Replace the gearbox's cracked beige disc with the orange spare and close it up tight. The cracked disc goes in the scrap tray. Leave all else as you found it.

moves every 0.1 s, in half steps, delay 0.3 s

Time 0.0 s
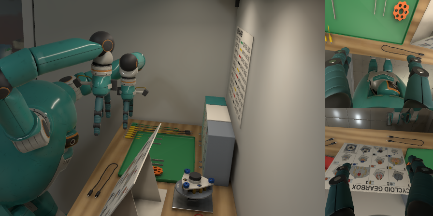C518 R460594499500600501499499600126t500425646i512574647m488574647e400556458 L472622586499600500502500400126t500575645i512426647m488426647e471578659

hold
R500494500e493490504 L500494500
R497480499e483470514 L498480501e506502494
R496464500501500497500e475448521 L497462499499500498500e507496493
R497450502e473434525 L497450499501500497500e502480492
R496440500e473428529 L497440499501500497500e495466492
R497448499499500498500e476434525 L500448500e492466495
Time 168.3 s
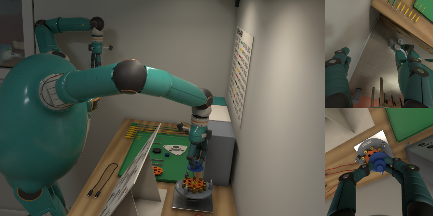C518 R536637528500600500546500589021t500481645i512519646m488520647e482553483 L421597693499600500535500406126t500575645i512426647m488426647e349551709

R441502608502456500500e526486549
R438506605500456500500e527486555
R436510603500454500500e530488565
R436512603500454502500
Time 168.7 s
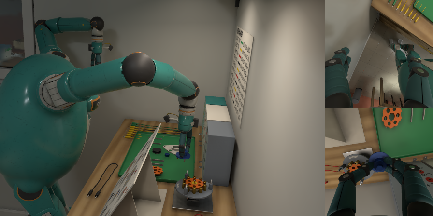C518 R525637551501600500516500599021t500481645i512519646m488520647e487549493 L421597693499600500535500406126t500575645i512426647m488426647e349551709

R436514603500456502500
R436520601500456500500
R435524600500454500500
R435532598500454502500
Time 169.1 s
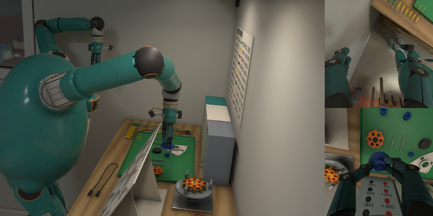C518 R511639574500600499481501598021t500481645i512519646m488520647e494547509 L421597693499600500535500406126t500575645i512426647m488426647e349551709

R436538593502456501500e516516601
R441548582502460500500
R452554565500464500500
R466560541500470500500
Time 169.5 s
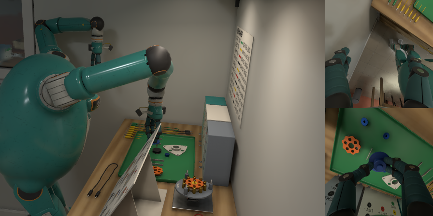C518 R496646595500600499449500586021t500481645i512519646m488520647e499550531 L421597693499600500535500406126t500575645i512426647m488426647e349551709

R482558519502480500500
R493546506502490500500
R498530500
R500514500
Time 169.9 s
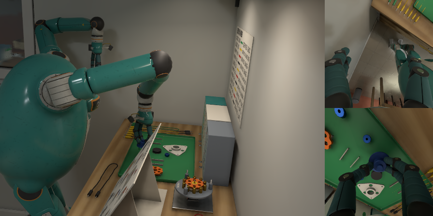C518 R488659605500600499431501573021t500481645i512519646m488520647e501557545 L421597694499600500535500406126t500575645i512426647m488426647e349551709

R500504500
hold
hold
Rt500506498i500496499m500495498
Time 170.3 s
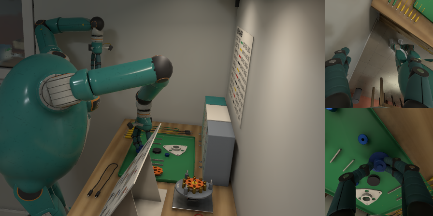C518 R487663605500600500430500572021t500481645i512519646m488519647e501560546 L421597693499600500535500406126t500575645i512426647m488426647e349551709

Rt500499500i500499500m500499500
Rt500498500i500502500m500502500
Rt500498500i500503500m500503500
Rt500497500i500504500m500505500
Rt500492500i500508500m500509500
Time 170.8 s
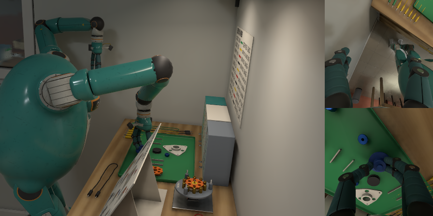C518 R487663605500600500430500572024t500479646i512520647m488520647e501560546 L421597693499600500535500406126t500575645i512426647m488426647e349551709

Rt500491500i500508500m500511500
Rm500510500
Rm500508500
Rm500502500
Ri500501500m500498500
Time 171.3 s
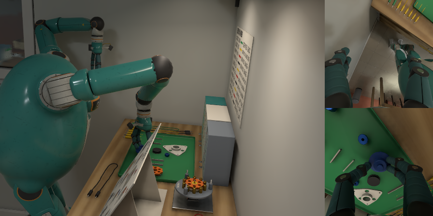C518 R487663605500600500430500572040t500471646i512527647m488529647e501560546 L421597693499600500535500406126t500575645i512426647m488426647e349551709

R500498500
R500490500m500497500
R500476500
R503462497500502500500
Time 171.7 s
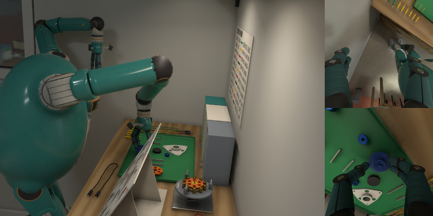C518 R487663605500600500430500572045t500469646i512529647m488532647e501560546 L421597693499600500535500406126t500575645i512426647m488426647e349551709

R508450492498510500500
R519448475498520500500
R534456451499528502500
R548464425499536502500e492472422
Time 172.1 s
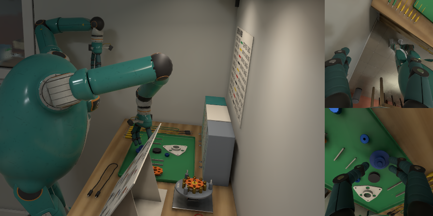C518 R488656605500600500432500573044t500469646i512530647m488530647e500555543 L421597693499600500535500406126t500575645i512426647m488426647e349551709

R558470406497544503500
R564476397494548501500
R565482392494548501500
R565486392496548501500
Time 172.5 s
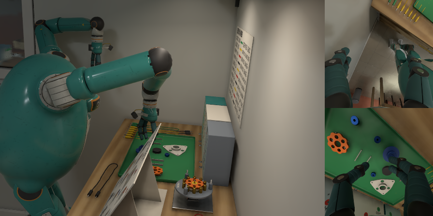C518 R497647592499600498450501587044t500469646i512530647m488530647e499549526 L421597693499600500535500406126t500575645i512426647m488426647e349551709

R565490390494548499500
R564494388494548499500
R562494389494548499500e473504437
R562496389494546499500e473502447
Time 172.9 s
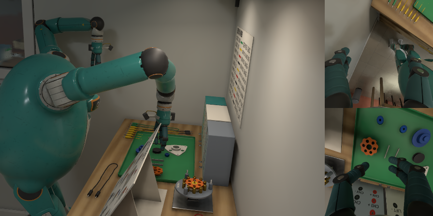C518 R511643569497600496485504599044t500469646i512530647m488530647e494549505 L421597693499600500535500406126t500575645i512426647m488426647e349551709

R561498391494546499500
R558500390493546497500
R556504390493544497500
R547506403495538497500
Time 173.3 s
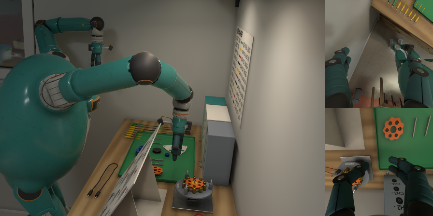C518 R525642544495600493521508597044t500469646i512530647m488530647e488551492 L421597693499600500535500406126t500575645i512426647m488426647e349551709

R533508420496528499500
R518514446496518499500
R508524473
R502522491
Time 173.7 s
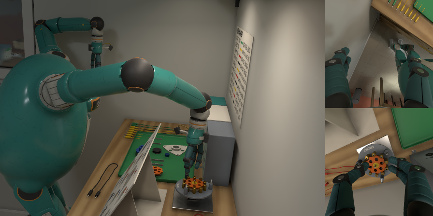C518 R536643522494599491550511586044t500469646i512530647m488530647e485554485 L421597693499600500535500406126t500575645i512426647m488426647e349551709

R500510500500500500500
hold
hold
hold
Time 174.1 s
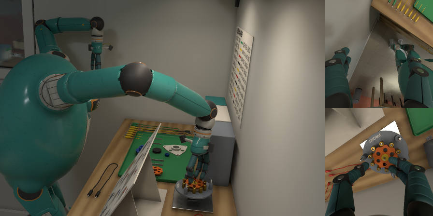C518 R538647516493599490554512583044t500469646i512530647m488530647e485556485 L421597693499600500535500406126t500575645i512426647m488426647e349551709

Rt500504501i500508501m500508501
hold
Rt500505501i500508501m500508501
Rt500506500i500508500m500508500
Rt500507500i500508500m500508500
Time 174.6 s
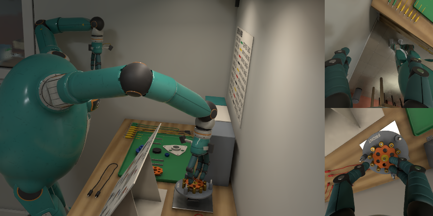C518 R538647516493599490555512583046t500471646i512535647m488535647e485556485 L421597693499600500535500406126t500575645i512426647m488426647e349551709

Rt500507499i500508500m500508500
Rt500507499i500508500m500508500
Rt500507499i500508500m500508500
Ri500508499m500508499
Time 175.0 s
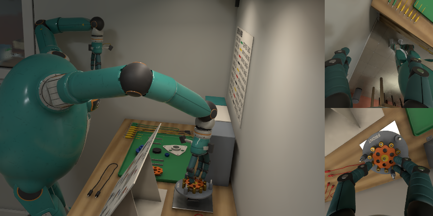C518 R538647516493599490555512583048t500479646i512543648m488544648e485556485 L421597693499600500535500406126t500575645i512426647m488426647e349551709

Ri500508499m500508499
Ri500508499m500508499
Ri500507499m500506499
Rm500505499
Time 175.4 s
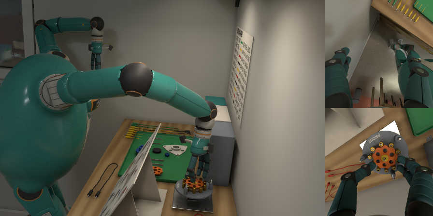C518 R538647516493599490555512583050t500485645i512552647m488553647e485556485 L421597693499600500535500406126t500575645i512426647m488426647e349551709

Ri500504500m500504500
hold
Ri500502500m500502500
Ri500502500m500503500
hold
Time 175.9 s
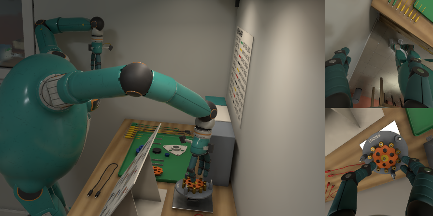C518 R538647516493599490555512583059t500486645i512561647m488562647e485556485 L421597693499600500535500406126t500575645i512426647m488426647e349551709

hold
Rm500503500
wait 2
R500514498
R497526497
R497526497e505504505
R500518498e506498509
R500508500e503500503
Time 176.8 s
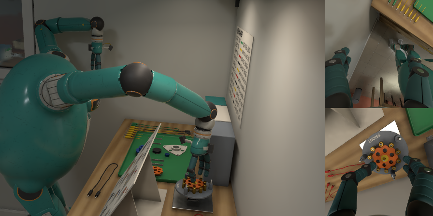C518 R538649516493599490555512583061t500486645i512562647m488566647e486557485 L421597693499600500535500406126t500575645i512426647m488426647e349551709

hold
hold
Rt500501500
hold
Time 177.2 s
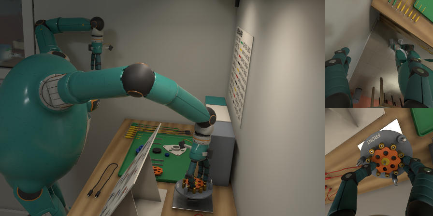C518 R537652516493599490554512583061t500486645i512562647m488566647e486557486 L421598694499600500535500406126t500575645i512426647m488426647e349551709

hold
R502500501
R503500503
Rt500499500
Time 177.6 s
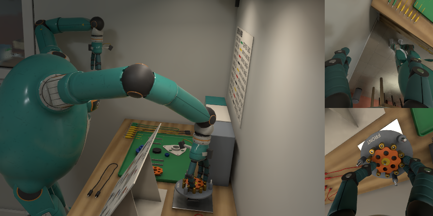C518 R537652516493599490555512583060t500487645i512562647m488566647e486557486 L421597693499600500535500406126t500575645i512426647m488426647e349551709

R501500504
Rt500499500
hold
R500500500t500501500
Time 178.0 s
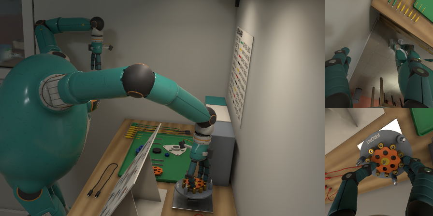C518 R538652516493599490555512583061t500486645i512562647m488566647e487557486 L421597693499600500535500406126t500575645i512426647m488426647e349551709

Rt500503500
Rt500504499
Rt500504499
Rt500504498
R500498502t500504498
hold
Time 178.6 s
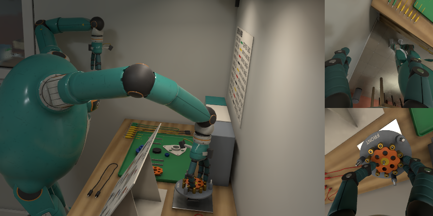C518 R538652516493599490555512583061t500486646i512562647m488566647e487557486 L421597693499600500535500406126t500575645i512426647m488426647e349551709

hold
hold
Rt500503498
Rt500502499
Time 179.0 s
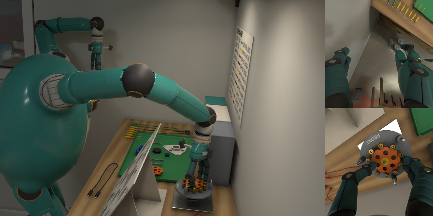C518 R538652516493599490555512583060t500487645i512562647m488566647e487557486 L421597693499600500535500406126t500575645i512426647m488426647e349551709

hold
Rt500502500
Rt500502500
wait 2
Rt500501500i500495501
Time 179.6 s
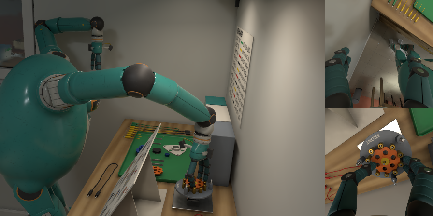C518 R538652516493599490555512583061t500486645i512562647m488566647e487557486 L421597693499600500535500406126t500575645i512426647m488426647e349551709

Ri500492501
Rt500501499
Rt500502498i500492501
Ri500494501
Rt500503498i500494500
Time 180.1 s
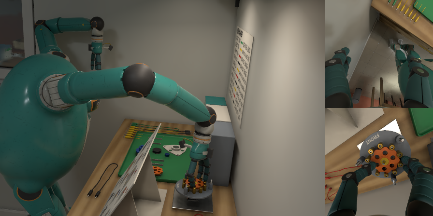C518 R538652516493599490554512583058t500485646i512556647m488566647e487557486 L421597693499600500535500406126t500575645i512426647m488426647e349551709

Rt500504498i500493500
Rt500505499
Rt500506499
Rt500505500
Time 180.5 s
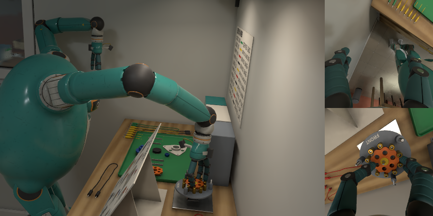C518 R538652516493599490554512583057t500485645i512553648m488566647e487557486 L421597693499600500535500406126t500575645i512426647m488426647e349551709

Rt500505500
hold
hold
R500500498
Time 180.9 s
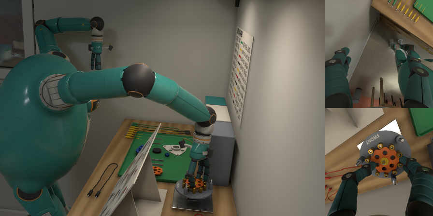C518 R538652516493599490554512583056t500486646i512553647m488566647e487557486 L421597693499600500535500406126t500575645i512426647m488426647e349551709

R500498498
R500496498
R500492500
R500490500
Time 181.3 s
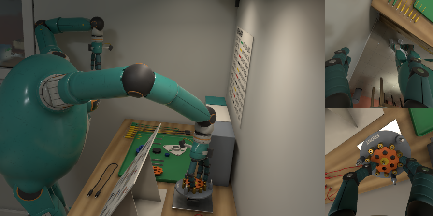C518 R538651516493599490554512583056t500486647i512553647m488566647e486557486 L421597693499600500535500406126t500575645i512426647m488426647e349551709

R500492500
R500492500
R500492500500502500500
R500490500
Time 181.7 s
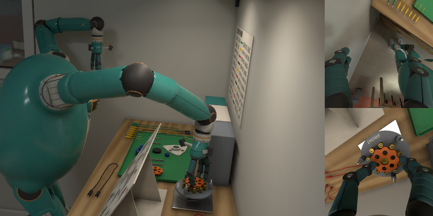C518 R538650516493599490554512583056t500486647i512553647m488566647e486556486 L421597693499600500535500406126t500575645i512426647m488426647e349551709

R500486500
R500476500
R500466502500498500500
R500464510500496500500
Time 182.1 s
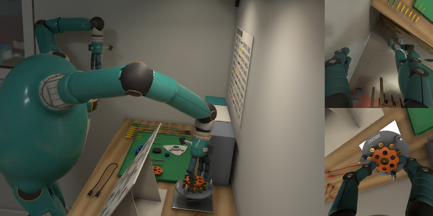C518 R538647516493599490555512582056t500486647i512553647m488566647e485555485 L421597693499600500535500406126t500575645i512426647m488426647e349551709

R497468523500492500500
R489474550500480500500
R479482575500468500500
R466490598502460500500e519484537
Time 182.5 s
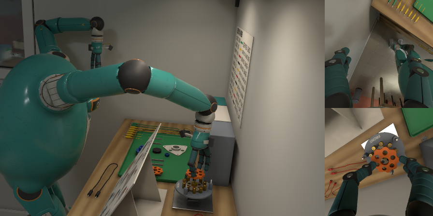C518 R537640519494599490552512584056t500486647i512553647m488566647e484553485 L421597693499600500535500406126t500575645i512426647m488426647e349551709

R455498613502454500500e522478548
R451504616500450500500
R449512617500448502500
R447522613500450502500
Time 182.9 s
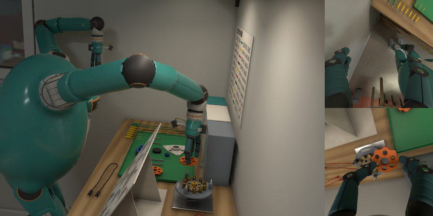C518 R530638539497599489526511596056t500486647i512553647m488566647e487549492 L421597693499600500535500406126t500575645i512426647m488426647e349551709

R448526613502450500500
R449536608500450500500e531506589
R450550602500452500500e531516596
R456562584500454500500e526526586
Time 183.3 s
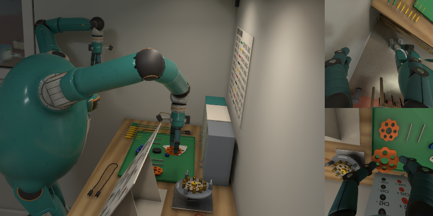C518 R519642564501599489488511599056t500486647i512553647m488566647e495549508 L421597693499600500535500406126t500575645i512426647m488426647e349551709

R466568564500460500500
R478558536500472500500
R489544515500482500500
R497524503
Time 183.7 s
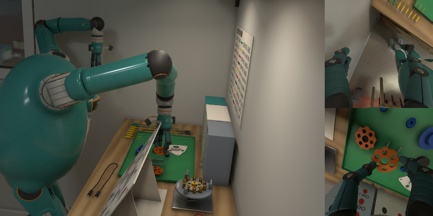C518 R509655583505599489455512588056t500486647i512553647m488566647e500554527 L421597694499600500535500406126t500575645i512426647m488426647e349551709

hold
R500500500
hold
hold
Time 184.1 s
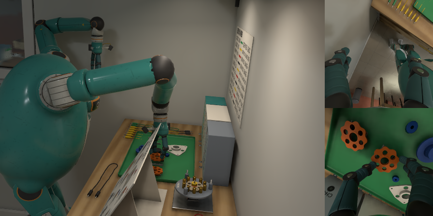C518 R508661585506599489448512585056t500486647i512553647m488566647e502557531 L421597693499600500535500406126t500575645i512426647m488426647e349551709

R500500500500498500500
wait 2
R502508500496502499500
R502516500493502497500
R500518500
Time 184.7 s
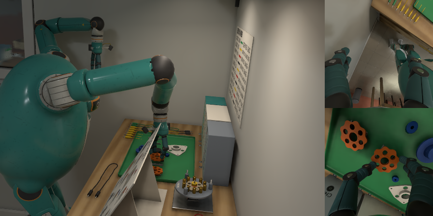C518 R507661585506599489447512584056t500486647i512553647m488566647e502557531 L421597693499600500535500406126t500575645i512426647m488426647e349551709

R499514502
R500508500
hold
hold
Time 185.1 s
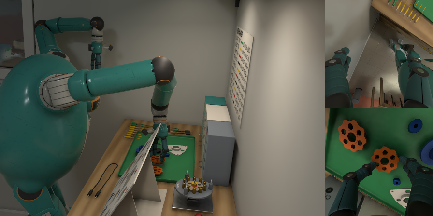C518 R508664585507599486448515584056t500486647i512553647m488566647e502559534 L421597693499600500535500406126t500575645i512426647m488426647e349551709

hold
Rt500497499i500505500
Ri500506499
Rt500497499i500508499
Rt500496499i500505499
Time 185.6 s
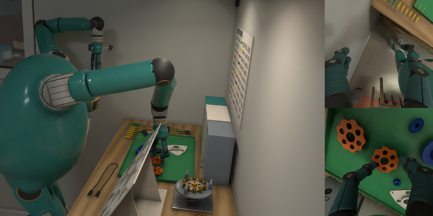C518 R508664585507599486448515584057t500486647i512553647m488566647e502560534 L421597693499600500535500406126t500575645i512426647m488426647e349551709

Rt500496500i500502500
Rt500497500
Rt500499500i500499500
hold
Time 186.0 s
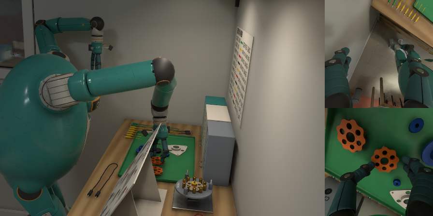C518 R508664585507599486448515584064t500481645i512560647m488566647e502560534 L421597693499600500535500406126t500575645i512426647m488426647e349551709

Rt500501500
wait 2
R501476494502508500500t500503500i500492500m500492500
R503450485504518499500i500488500m500488500
R512434462506528499500t500502500i500488500m500488500
R524434435508538498500i500488500m500488500
R537444411510546498500i500488500m500488500e469466394
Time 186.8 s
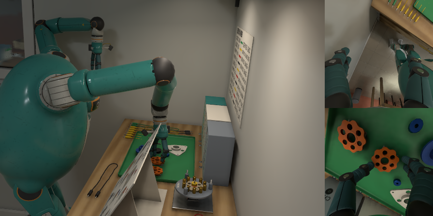C518 R508661584506599487452514586060t500482646i512556647m488562647e501556530 L421597694499600500535500406126t500575645i512426647m488426647e349551709

R548456396510552498500i500488500m500488500e462476390
R557466392510552498500i500488500m500488500
R559474392510552500500i500488500m500488500
R562484389510552500500i500488500m500488500
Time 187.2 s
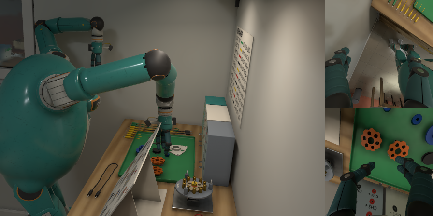C518 R514648569505600492480509598044t500483646i512541647m488547647e495549508 L421597693499600500535500406126t500575645i512426647m488426647e349551709

R565488390510552500500i500488500m500488500
R568494396509550502500i500488500m500488500
R569500408509548502500i500493500m500488500e485512473
R562506430506540501500i500494500m500488500
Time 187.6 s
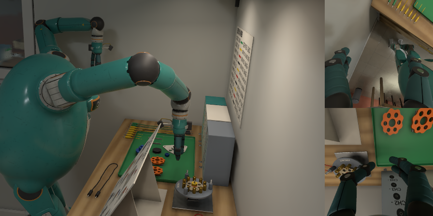C518 R528642545504600498520501598030t500483646i512528647m488534647e486552488 L421597693499600500535500406126t500575645i512426647m488426647e349551709

R553508455504528501500t500502499i500499499m500500499
R534516478502514500500t500505498i500496499m500499499
R517522494500506500500t500501500i500499500m500498500
R506514501t500502500i500497500m500495500
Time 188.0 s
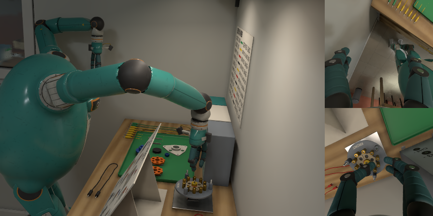C518 R542643527502600503551496586019t500483646i512518647m488520647e485555485 L421597693499600500535500406126t500575645i512426647m488426647e349551709

R502504501t500504499i500496499m500493499
Rt500498500i500499500m500498500
Rt500497501m500498501
Rm500499501
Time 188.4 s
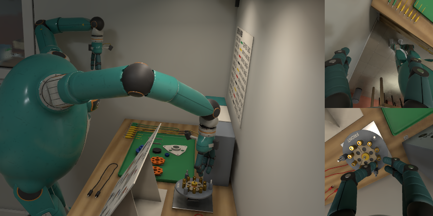C518 R545646525502600504555496584014t500486645i512516646m488519646e486556486 L421597693499600500535500406126t500575645i512426647m488426647e349551709

hold
Rt500499500
hold
hold
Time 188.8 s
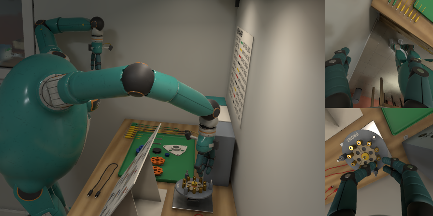C518 R545646525502600504555496584014t500484645i512515646m488515647e486556486 L421597693499600500535500406126t500575645i512426647m488426647e349551709

R502518500
R502532500
R500532500
R500522500
R500512500
hold
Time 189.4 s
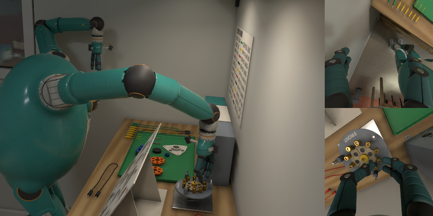C518 R546651525502600504554496584015t500483645i512515646m488515647e488558487 L421597693499600500535500406126t500575645i512426647m488426647e349551709

R500500500
hold
Rt500504500i500497500m500496500
Rt500505500i500496500m500495500
Ri500496500m500495500
Rt500505500i500496500m500495500
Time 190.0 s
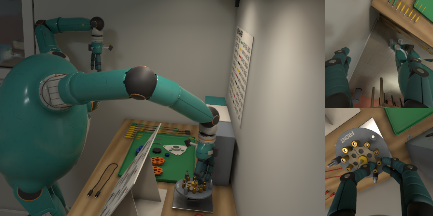C518 R546653525502600504555496584014t500484645i512515646m488515647e488559488 L421597693499600500535500406126t500575645i512426647m488426647e349551709

Rt500501500i500501500m500495500
Rt500499500m500495500
Rt500502499i500498499m500499499
Rt500506498i500495499m500498499
